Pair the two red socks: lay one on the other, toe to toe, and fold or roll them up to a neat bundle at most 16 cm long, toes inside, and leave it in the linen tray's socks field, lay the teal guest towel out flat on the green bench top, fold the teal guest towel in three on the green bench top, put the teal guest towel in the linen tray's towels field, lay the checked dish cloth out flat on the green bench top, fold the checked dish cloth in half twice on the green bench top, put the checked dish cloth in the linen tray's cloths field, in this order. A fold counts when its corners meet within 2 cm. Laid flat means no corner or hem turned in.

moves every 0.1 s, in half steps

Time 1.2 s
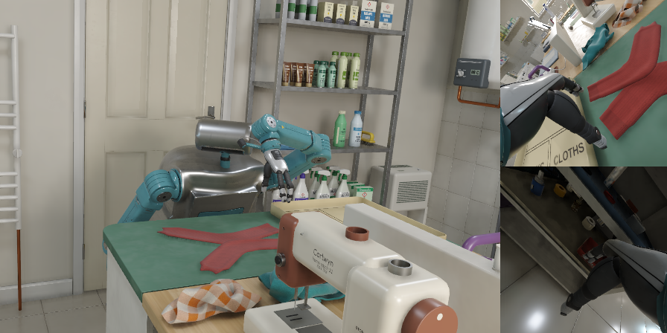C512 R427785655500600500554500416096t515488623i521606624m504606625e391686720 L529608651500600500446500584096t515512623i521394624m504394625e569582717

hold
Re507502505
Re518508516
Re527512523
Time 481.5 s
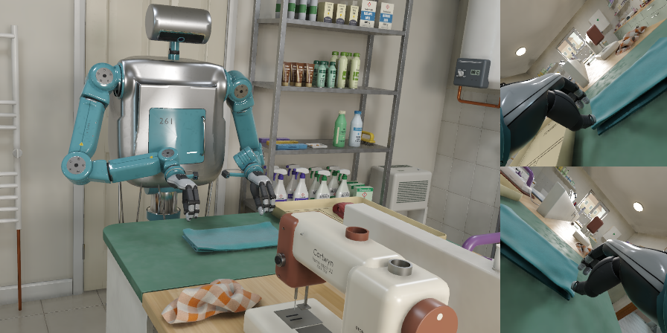C512 R467621624519590461539457419026t515526624i521567625m504567626e376599651 L522621650520590461460543581026t515474624i521433625m504433625e514601760

R515464474526500515500 L510464474528500516500
R515478469523500511500e536480467 L513478469522500513500
R518486462522500511500 L518488462522500511500
R523488458522500511500 L524490456522500511500
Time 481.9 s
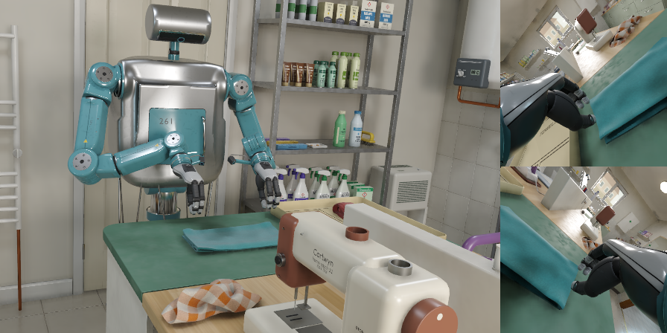C512 R470615618510597479543477413026t515526624i521567625m504567626e384595644 L525615644511597479457524587026t515474624i521433625m504433625e522602743

R524494451522500511500 L528494451522500511500
R522498451520500510500 L528496451520500510500
R513500469 L518498469512500508500
R505500489
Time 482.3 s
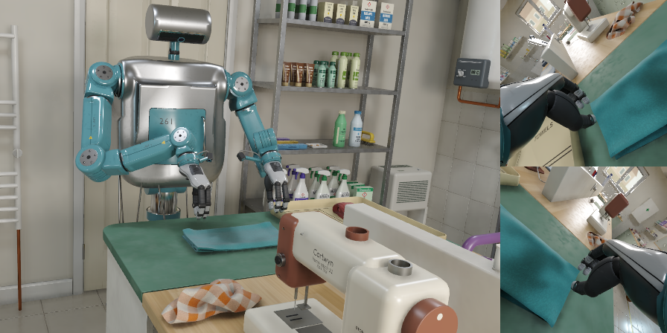C512 R474615609503600492544491411026t515526624i521568625m504567626e392591639 L529615635504600493456508589026t515474624i521433625m504433625e525599727

R500498500500500500500 L502500501
hold
hold
hold
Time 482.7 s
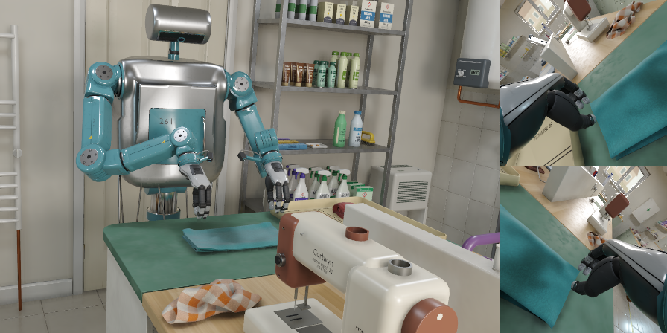C512 R474614609503600492544492411026t515526624i521568625m504567626e392591639 L530615636504600492456508589026t515474624i521433625m504433625e526599727

hold
R496512503502500501500t500494500i500505500m500506499 L495512506502500501500t500506500i500494500m500494500
R495524506504500502500t500489500i500511500m500511499 L490524511504500502500t500511500i500489500m500489500
R495530511505500503500t500489500i500511500m500511500 L491530514505500503500t500511500i500489500m500489500
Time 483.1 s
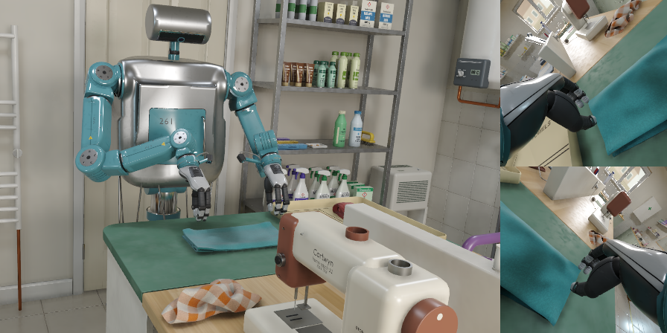C512 R474617610503600494544493410035t515522624i521572625m504572625e391592640 L529617637503600494456507589035t515478624i521428625m504428625e525600728

R494530513505500503500 L492528512
R497530512506500501500 L490528511505502503500
R496528509506500501500m500501500 L490530511506500501500
R496528509505500503500t500499500 L492530512506500501500
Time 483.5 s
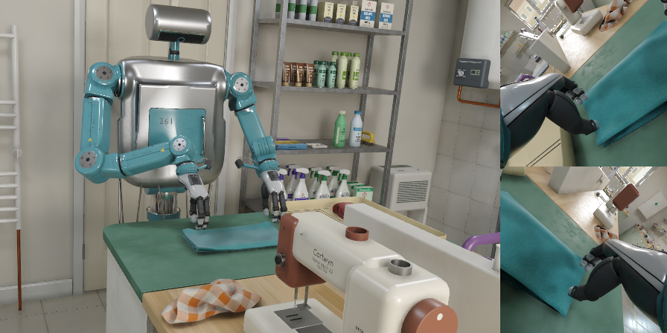C512 R473623613502600498544497410049t515515624i521579625m504579626e390594642 L527623639502600498456503590049t515485624i521421625m504421625e523601731

R493526510504500502500 L493524510505500503500
R496514507502500501500 L496514507
hold
hold
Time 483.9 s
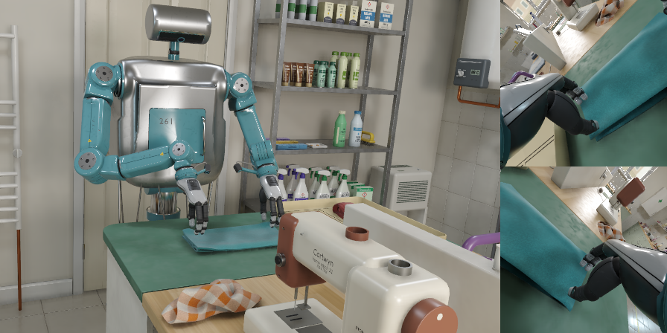C512 R472627614500600500544500410050t515514624i521579625m504579625e389595643 L526627641501600500456500590049t515485624i521421625m504421625e523601732

hold
R499510502 L501508498
R498520504e496500500 L501518498
R498524504502500501500 L502526501499500502500
R499520502 L502524501
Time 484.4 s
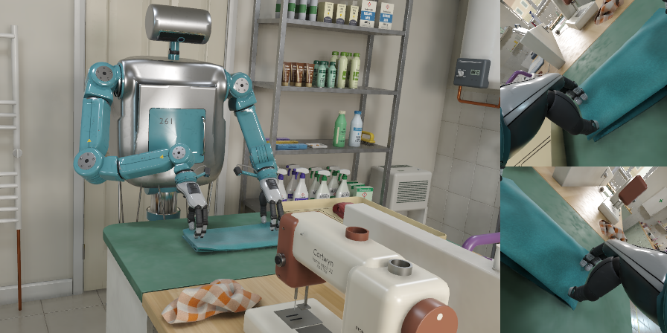C512 R472630614500600500544500410050t515514624i521579625m504579625e388595644 L526630641500600500456500590049t515485624i521421625m504421625e522602733

R499512502 L502514501
L500504500
hold
hold
R500502500 L500502500
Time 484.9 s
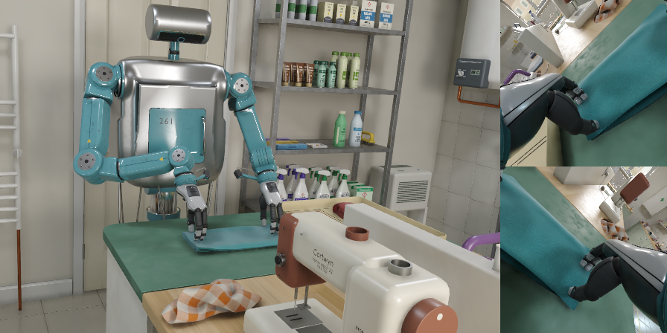C512 R472631615500600500544500410050t515514624i521579625m504579625e388595644 L526632641500600500456500590049t515485624i521421625m504421625e522602734

R500506500 L500506500
R500508500 L500508500
R502510501 L500510500m500500501
R500510500 L500510500
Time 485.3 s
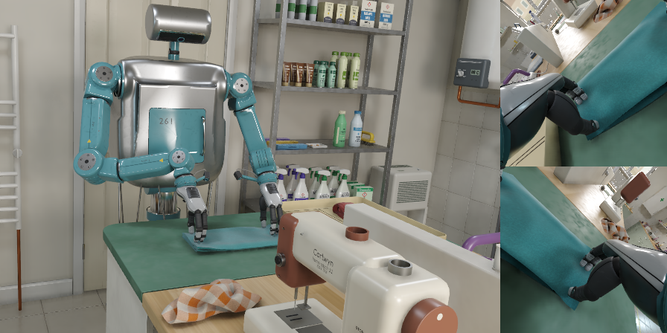C512 R472633615500600500544500410050t515514624i521579625m504579625e388595644 L526633641500600499456501590049t515485624i521421625m504421625e521602734

R500508500
Li500499500
R500508500 L500508500m500499500
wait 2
Rt500503500i500498500m500498500 Lt500497500i500502500m500502500
R499508502t500505500i500495500m500495500 L500510500t500495500i500505500m500504500
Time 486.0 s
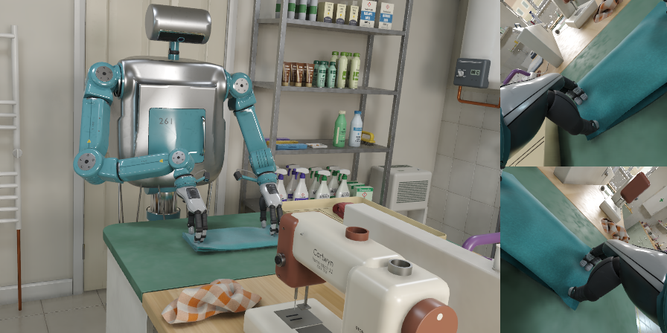C512 R472633615501600500544500410049t515514624i521578625m504579625e388595645 L526633641500600499456501590048t515485624i521422625m504422625e521602734

hold
Rt500505500i500495500m500495500 Lt500495500i500505500m500504500
Rt500505500i500495500m500495500 Li500505500m500504500
R500510500 Lt500496500i500505500m500504500
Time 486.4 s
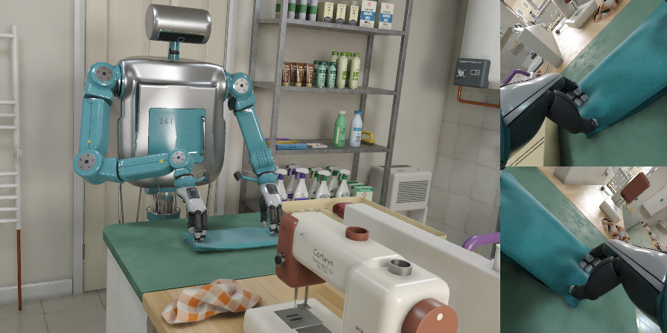C512 R472633615501600500544500410041t515518625i521573625m504574625e388595645 L526633641500600499456501590041t515482624i521426625m504426625e521602734

Rt500505500i500495500m500496500 Lt500496500i500505500m500504500
Ri500495500m500496500 Lt500495500i500505500m500504501
R499508502t501506500i500495500m500496500 Li500506500m500504501
Rt501506500i500494500m500495501 Lt500495500i500506500m500505500
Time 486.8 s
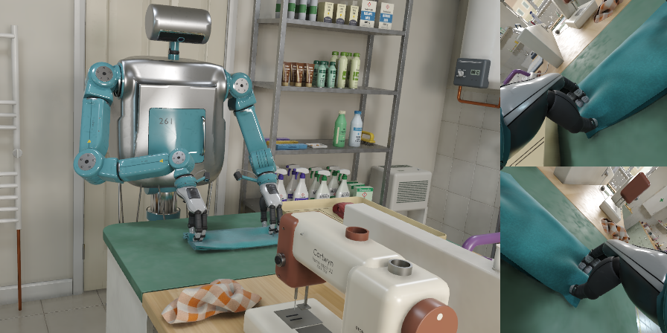C512 R472633615501600500544500410036t515519625i521570626m504571625e388595645 L526633641500600499456501590037t515481625i521430626m504429626e521602734

Rt501507500i500494500 L499512502t500494500i500507500m500506500
Rt500507500i500494500m500495500 Li500507500m500506500
Rt500507499i500493499m500494499 L500510504t501498500i500508500m500506500
Rt500508499i500492499m500494499 Li500506499m500506499
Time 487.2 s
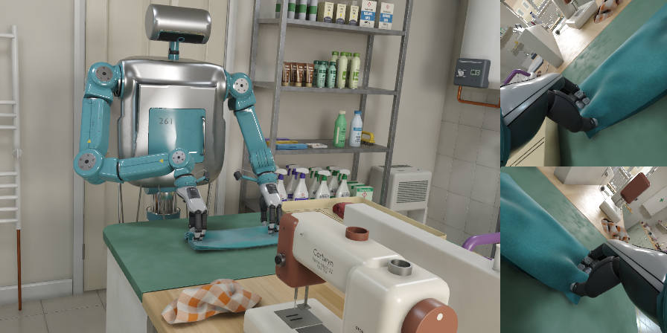C512 R472633615501600500544500410029t515523625i521566626m504567626e388595645 L526633641500600499456501590032t515481625i521434627m504433626e521602734

Rt500502499i500492499m500494499 Li500503499m500507499
Rm500495500
Ri500499500m500495500 Lm500505500
R497508501m500495500 Lm500506500
Rm500494500 Lt500493499i500504499m500502499
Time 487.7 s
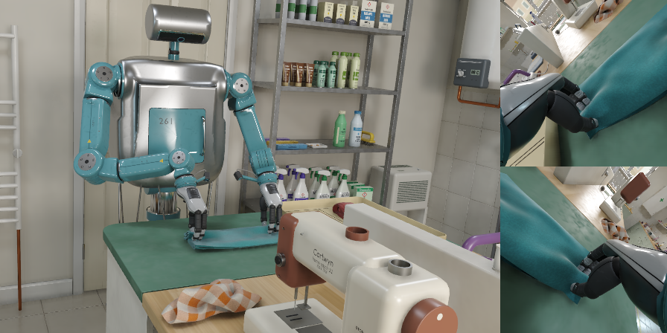C512 R472633615501600500544500410024t515523624i521562626m504562626e388595645 L526633641500600499456501590030t515482625i521436626m504438626e521602734

R497510501t501504499i500496499m500498499 Lt500487498i499508498m500503498
Rt501511498i500492498m500497498 L499510502t501481496i499511497m500505497
Rt502517496i499488496m500495497 L499510502t501480496i499511497
Rt502518496i499488496 Li500509497m500505498
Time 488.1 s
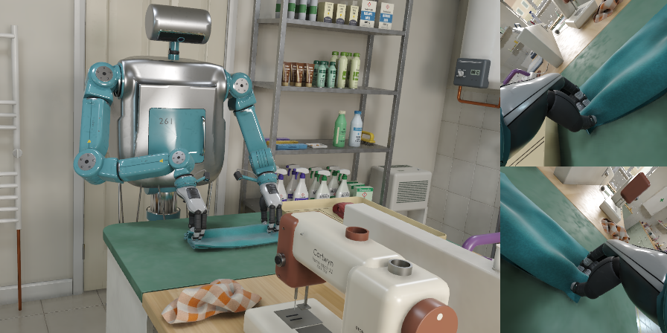C512 R472633615501600500544500410020t515525624i521559625m504560625e388595645 L526633641500600499456501590020t516475624i521441625m504439624e521602734

Lt500485496i500508497m501505498
Li500508497m501505499
Rm500497500
Rt500513497 Lt499489497
R498504499i500492498m500496500 L500506500i499508497m500505499
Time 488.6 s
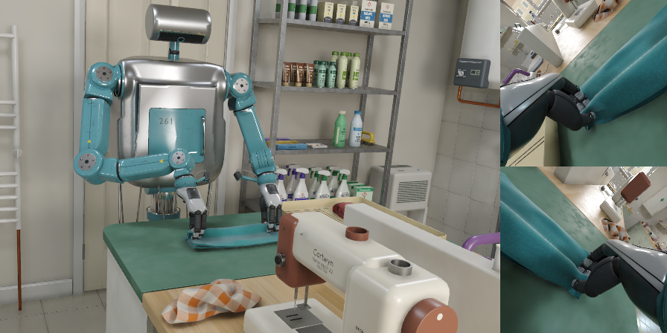C512 R472633615501600500544500410013t516529624i521556624m504558624e388595645 L526633641500600499456501590014t518470623i521442624m504441624e521602734

R501494498t500514496m501496499 L501496498i499509497
R503484495t500514496i500491497m501495499 L502484496t499488497
R504476493t500515496i499490497 L503476495502500501500m500505499
R504472491m500495499 L504472493t499488497
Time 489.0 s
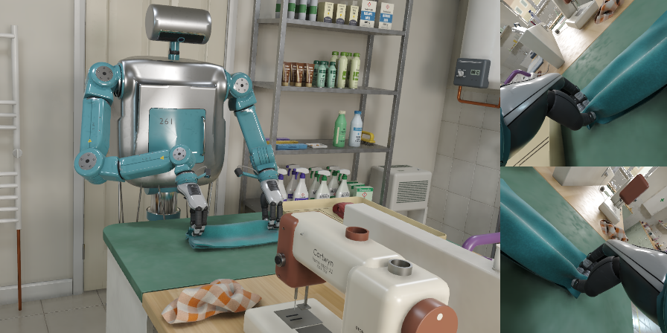C512 R472629614500600501544500410011t517530624i521555625m504557625e389595644 L527629640500600500456500590012t518469623i520443624m504442625e522602732

R504472491 L504470493t499488497i500509497
R504472491t500515496m500494498 L504470493i500510497m500505498
R504472493499500502500i500490496 L504470493t499487497m500506498
R501474494t499515496 L505474494502502501500
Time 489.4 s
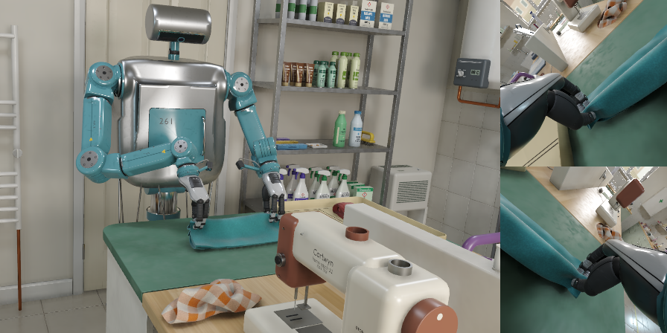C512 R473623612500600500544500410010t518530624i521554625m504556625e391593642 L527623639500600500456500590011t518469624i521444625m504442625e523601729

R500482496t499516495 L504484497i500510497
Ri499490496 Lt499486496m501507498
L500498500i499511496
hold
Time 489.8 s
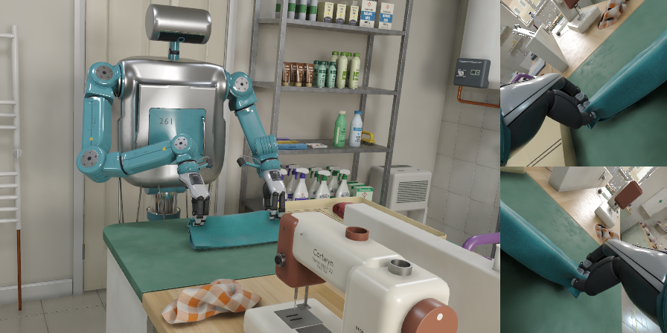C512 R473622612500600500544500410009t518530624i521554625m504556625e392592641 L527622638499600501456499590011t518469624i521444625m505443626e524600727

Lt499485496i499511496m500507497
Rm500494498
hold
Li499511496m500508497
Ri499489496 Lt499484495
hold
Li499512496
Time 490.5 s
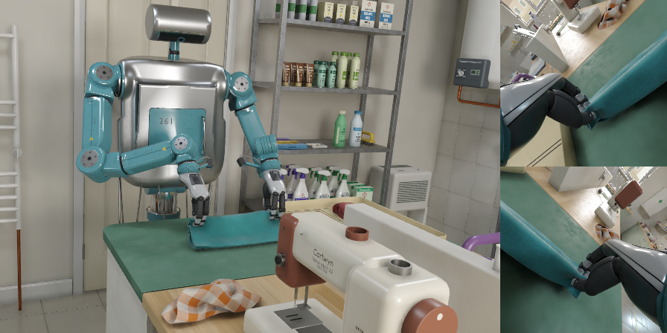C512 R473622612500600500544500410009t518530624i521554625m504555625e392592641 L527622638499600501457499590010t518469624i521445626m504444626e524600727

hold
R502492496 L502492496
R504474491t499517495 L505474489t499483495
R507458486 L509458482499498497500
R509454482 L510452480m501508496
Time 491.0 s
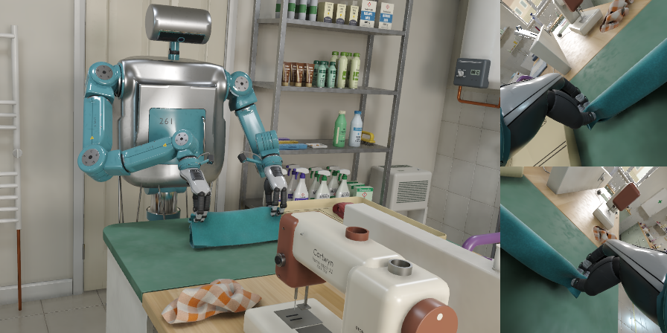C512 R474617610500600500544500410009t518530624i521554625m504555625e394591639 L528617636500600500456500590010t517470624i520445626m504444626e525599724

R511454478i499489496m501494498 L510452480i500512495
R511456477 L512452479
R512454475e518470473 L513454478
R513452473501500498500e514458462 L510454474
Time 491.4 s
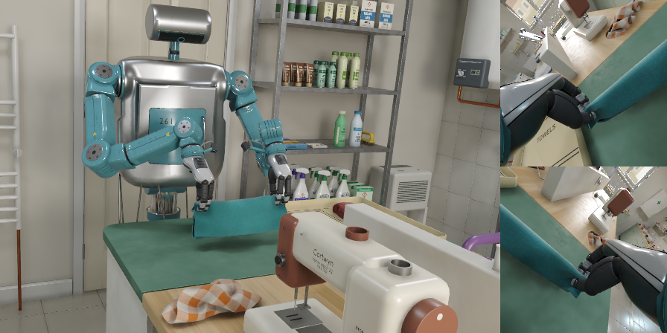C512 R476607605500600500544500410009t518530624i521553625m504555625e398586635 L531606632500600501456500590010t518470624i522446626m504444626e527595715

R515452469e512450457 L510454471
R516454468e514446458 L513452469498500499500
R518454464i499489496 L517452466
R518450462 L519454460
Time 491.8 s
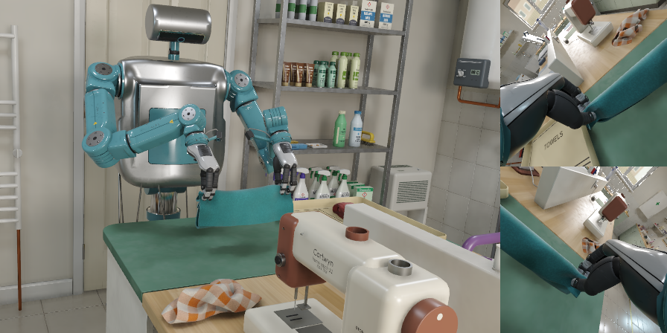C512 R480597598500600500544500410009t518530624i521553626m504555625e401575626 L533596625501600500456500590010t518470624i522446626m504444626e529590705

R517458470 L515464465
R510478485500500500500m500494497 L509482482
Rt499518495
hold
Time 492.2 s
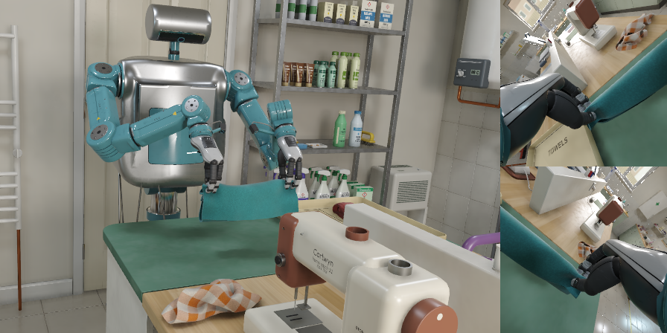C512 R482591594500600501544501410008t518530624i521553626m504554625e404571625 L536592620501600500456500590010t518470624i522446626m504444626e530586700

hold
Ri499488495
Rm501493497
hold
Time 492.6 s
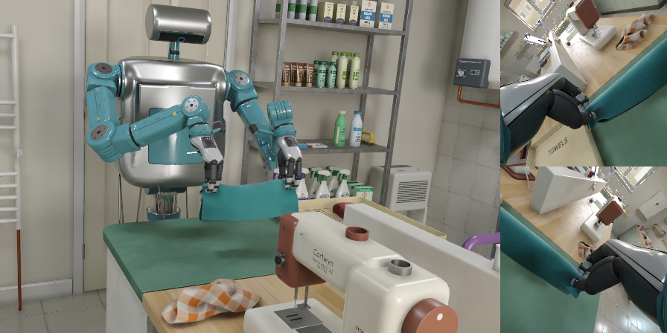C512 R482592594500600501544500410008t518531625i521553626m504554625e404571625 L536592620501600500456501590010t518470624i522446626m504444626e530586700

hold
hold
hold
hold
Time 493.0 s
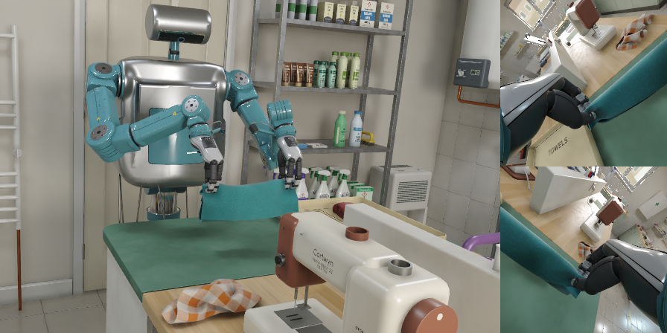C512 R482592594500600501544500410008t518531625i521553626m504554625e404571625 L536592620501600500456501590010t518470624i522446626m504444626e530586700

hold
B500502500
B500508500
B500518500
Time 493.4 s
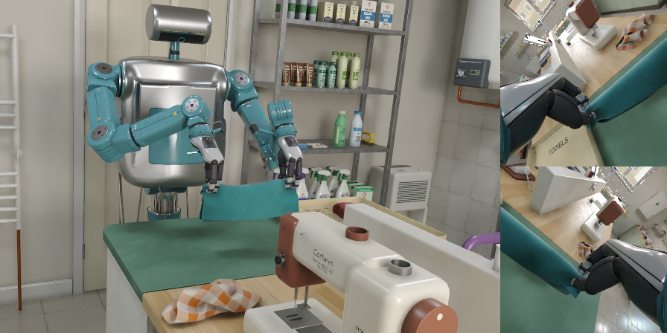C512 R483592594500600501544500410008t518531625i521553626m504554625e405571625 L536592621501600500456501590010t518470624i522446626m504444626e531586701

B499528500
B499537500
B499545499
B500552499
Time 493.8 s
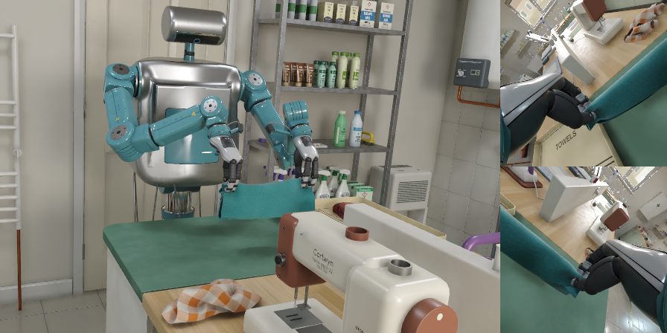C512 R497592601500600501544500410008t518531625i521553626m504554625e419571632 L550592628501600500456501590010t518470624i522446626m504444626e545586708

B500557499
B499562500
B499565500
B499566499
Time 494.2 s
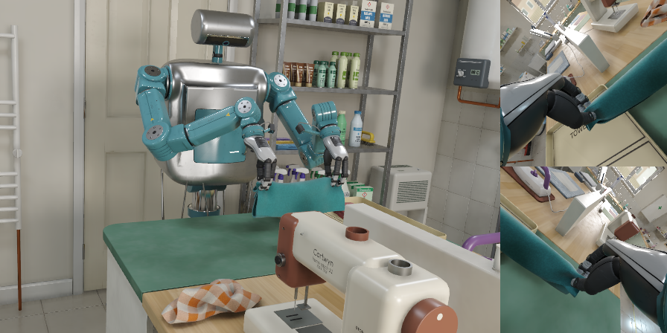C512 R521592613500600501544500410008t518531625i521553626m504554625e443571644 L575592639501600500456501590010t518470624i522446626m504444626e570586719

B499566499
B499565499
B499562499
B499557499
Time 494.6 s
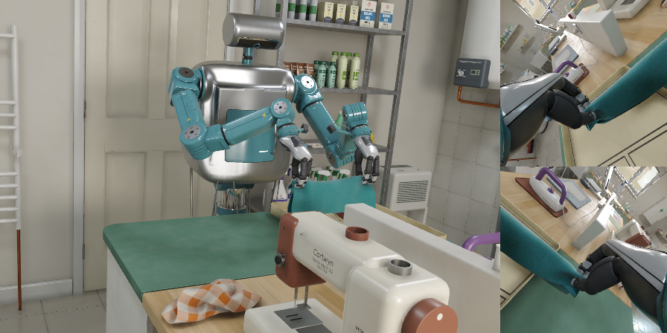C512 R547592626500600501543500410008t518531625i521553626m504554625e469571657 L601592652501600500456501590010t518470624i522446626m504444626e596586732

B499552500
B499545500
B500537500
B500529500
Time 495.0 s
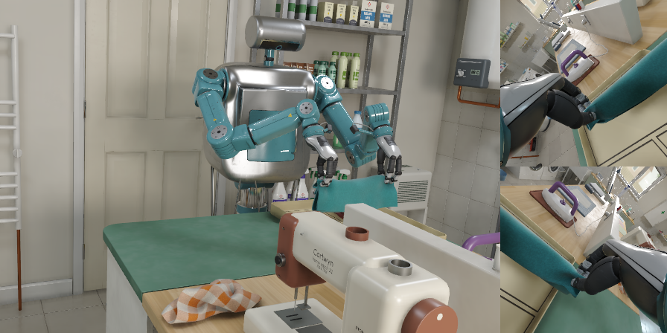C512 R566591635500600500543500410008t518531625i521553626m504554625e488571666 L620592661501600500456501590010t518470624i522446626m504444626e614586741

B500520500
B500510499
hold
hold
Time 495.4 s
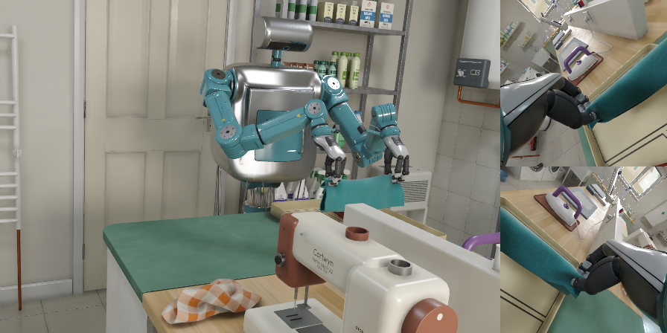C512 R571592637500600500543500410008t518531625i521553626m504554625e493571668 L624592663501600500456501590010t518470624i522446626m504444626e619586743

hold
hold
hold
hold
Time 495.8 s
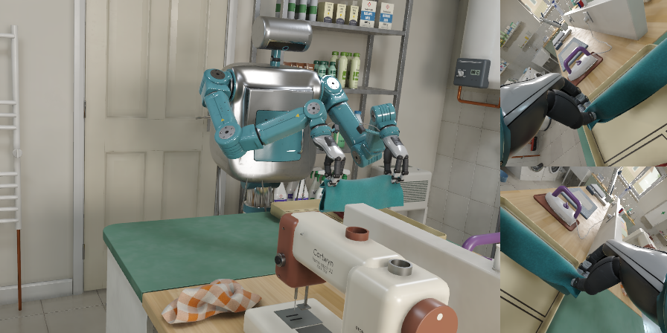C512 R570592637500600501543500410008t518531625i521553626m504554625e492571668 L624592663501600500456501590010t518470624i522446626m504444626e619586743

hold
hold
R520502481 L520504481
R539506461 L540508462
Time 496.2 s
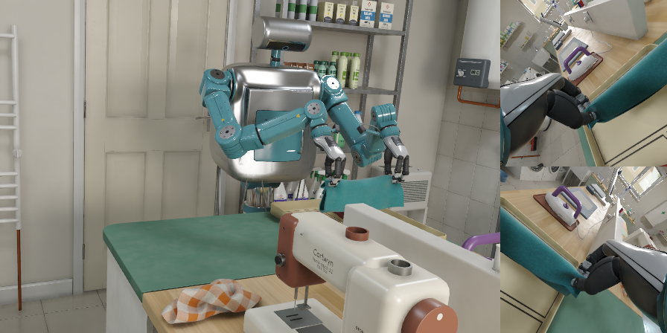C512 R572592635500600501543501410008t518531625i521553626m504554625e494571668 L626592661501600500456500590010t518470624i522446626m504444626e620585742

R547512452 L548512454
R545516453498498499500 L547514458
R540516459 L541514464499500502500
R537520464 L538518467
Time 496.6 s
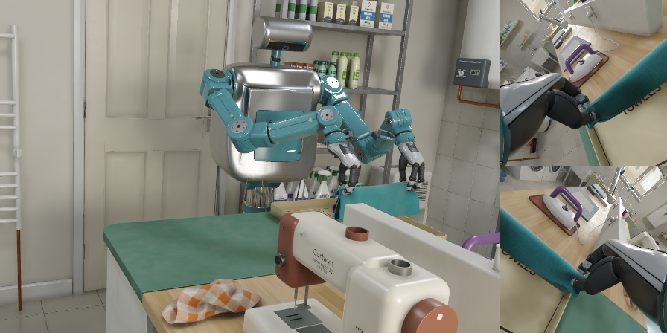C512 R581595625500600501544501410008t518531625i521553626m504554625e503565669 L635595652500600501456499590010t518470624i522446626m504444626e621581737

R536526466 L535528468
R535532468e534474507 L533536467
R529540472e530470503 L530542470
R524546474e528470507 L526544473
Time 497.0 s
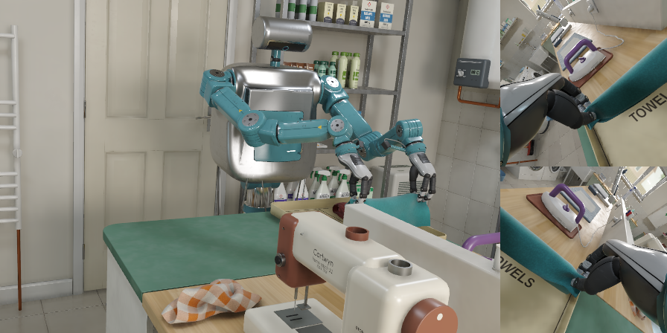C512 R588602619499600501544501410008t518531625i521553626m504554625e511560671 L642602645499600501456499590010t518470624i522446626m504444626e621578734

R517546479 L519546478
R511540485e523486511 L514542485
R505536494 L507536495
R501528498 L502530501
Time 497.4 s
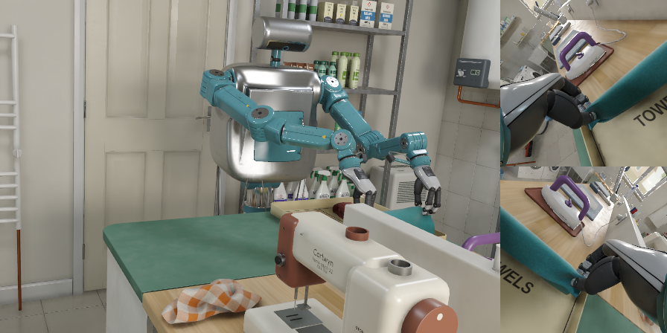C512 R591611615500600500544500410008t518531625i521553626m504554625e516556673 L645611642499600500456499590010t518470624i522446626m504444626e620577733

R499524502e501502503 L498524504
R498522504 L497520505
R492520512502500501500 L492518512502500501500
R490516522505500503500e478508485 L488516521505500503500
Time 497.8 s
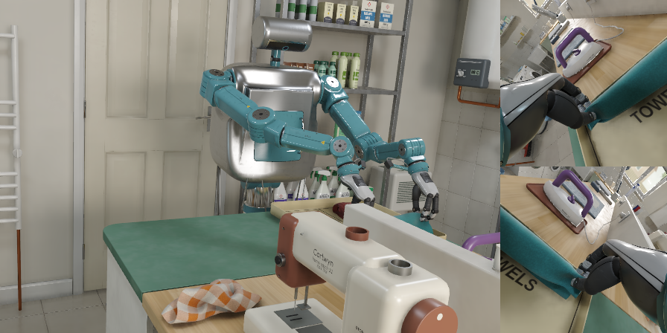C512 R590616617500600501544501410008t518531625i521553626m504554625e515558673 L644616643499600501456499590010t518470624i522446626m504444626e619580734

R484514528505500503500e470502479 L484512530505500503500
R483512532507500503500 L483512536507500503500m500508497
R483514532507500503500e476506486 L484514532507500503500
R485518526507500503500 L485518526507500503500
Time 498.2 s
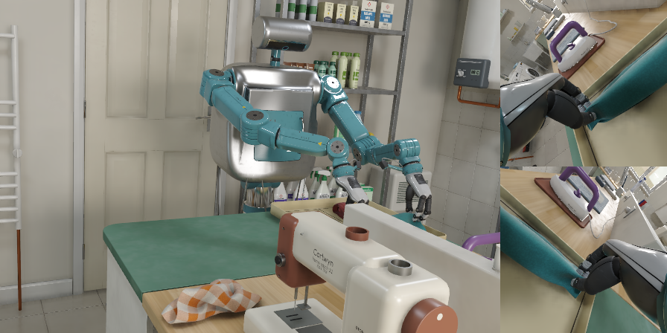C512 R587619623498600505544505410008t518530625i521553626m504554625e509559670 L641619650497600505456494590010t518470624i522446626m504444626e619584739

R488516521507500503500 L489516523507500503500
R489516519507500503500 L491516523505500503500
R491516518505500503500 L492516521505500503500
R492516516505500503500m500494498 L493516519505500503500
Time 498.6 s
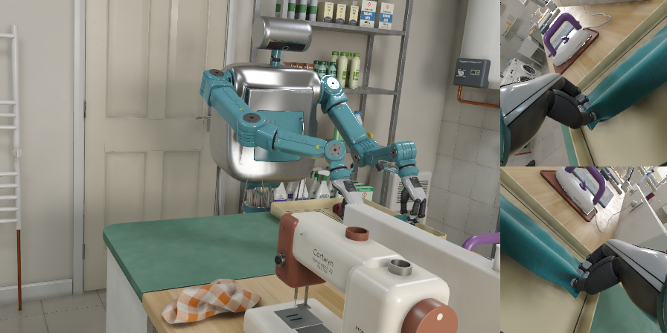C512 R584622628496599509543510411008t518530625i521553625m504554625e507561669 L639623655496599510456489589010t518470625i522446625m504445626e619586742

R491518514505500503500t499519494 L494516517505500503500
R492518512 L495516515
R497510507502500501500 L496508509502500501500
hold
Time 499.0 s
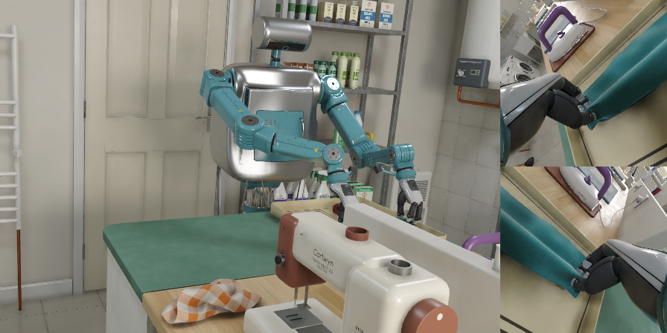C512 R583626631494599512543513411008t518530625i521553625m504553625e506563669 L637625658494599512456487589010t518470625i522446625m504445626e618588744

L500500500
hold
hold
hold
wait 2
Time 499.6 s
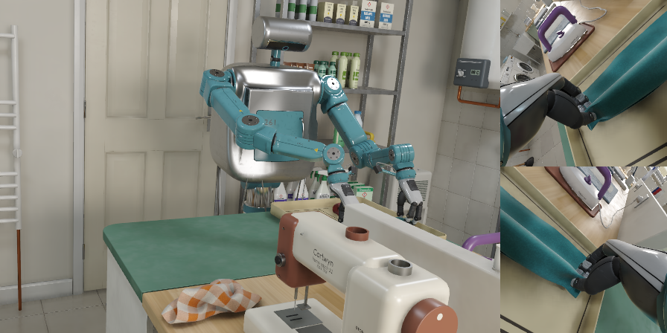C512 R583626631494599512543513411008t518530625i521553625m504553625e506563669 L637625658494599512457486589010t518470625i522446625m504445626e618588744

R498508499496500498500 L501508498496500498500
R497516501493500497500 L499514497493500497500
R496520503491500496500 L498518499491500496500
R498518504491498496500 L499520497491500496500
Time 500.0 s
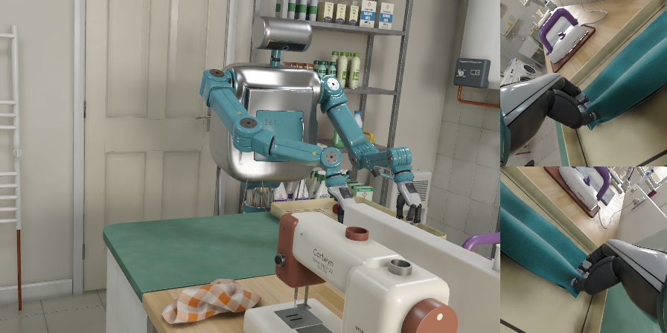C512 R583629631497600507544508410008t518530625i521553625m504553625e504565670 L637628658497600507456492590010t518470625i522446625m504445626e617590746

R498516504491498496500 L499520497491500496500
R499514502494500495500 L497520501490500497500
R497510501495500496500 L499514502
R499504502498500499500 L499508502498500499500
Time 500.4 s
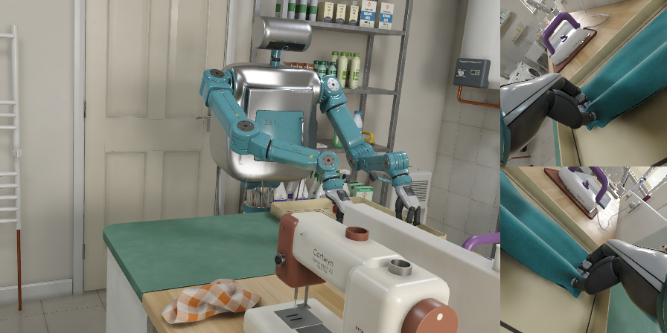C512 R583631631500600502544502410007t518531625i521553626m504553625e502568670 L637631657498600501456498590009t518470624i522446625m504445626e616592749

hold
hold
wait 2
R501504498 L500504500
hold
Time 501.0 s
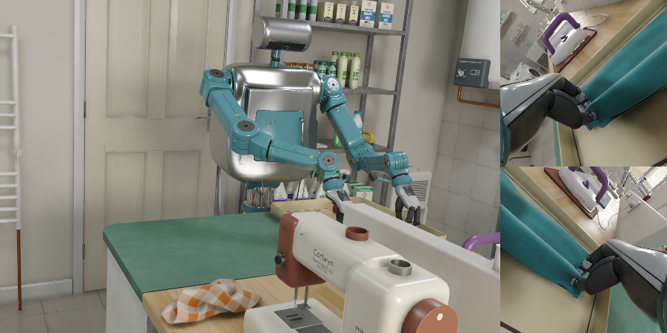C512 R583631631499600502544502410007t518531625i521553626m504553625e502568670 L637630657499600502456498590009t518470624i522446625m504445626e616592749

hold
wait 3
R498504504t499515495i499491497m500497498 L498504504t499485496i499508497m501505497
R496504509t498503498i500506500m500509500 L496504509t498498499i499494500m500493499
R492504512t497488500i500519501m500519500 L494506513t498512500i499484500m500485499
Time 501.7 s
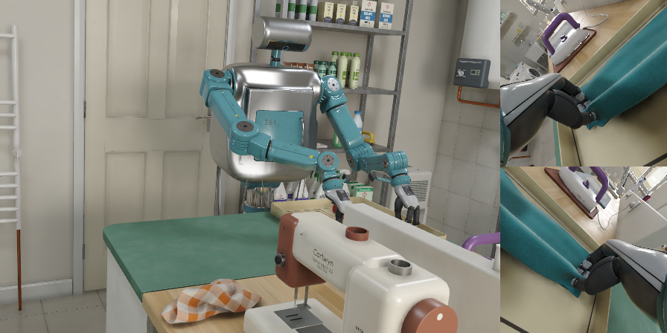C512 R582631632499600502544502410012t518530624i521556626m504558625e502568670 L636631658499600502456498590014t517470624i522442626m504441626e616592750

R491504514t497483500i500522500m501523500 L493506514t497517500i499480500m500481499
R492504512t497481500i500522499m501520500 L495504515t498518500i500477499m500482500
R494502513t499486499i500520497m501517499 L496502513t499513499i500480498m500482499
R494502513t500495500i500515498m500512499 L494500513t500504500i500485498m500486499
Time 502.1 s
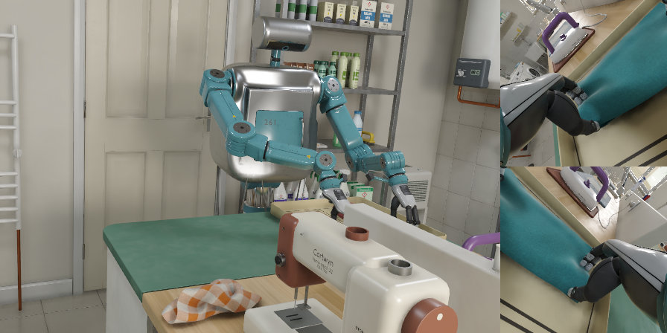C512 R581631635499600502544502410055t515511624i521582624m504582625e499569669 L635631661499600502456498590056t515489624i521417625m504418625e616594753

R494502513t501500500i500511498m500508499 L494500513t500499500i500491499m500490499
R495500511i500505499 L495500511
Rt500502500i500501500m500501500 Li500504501m500499500
Ri500498501m500498501 Li500508501m500503501
